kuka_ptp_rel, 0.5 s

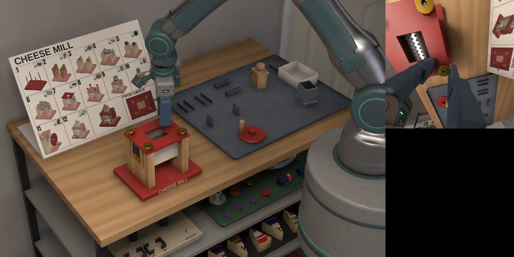R joints -37 34 103 -9 41 160, 489 319 154, 10 -5 -99, 89 -43 11, 34. Torso joints 269. Base. Camera -759 1073 1165, 67 -45 -59, -56 -83 1

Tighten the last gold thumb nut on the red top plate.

PTP_REL {A1 0.40, A2 0.13, A3 -0.14, A4 0.45, A5 -0.80, A6 -8.91}
GRIP(34.4)
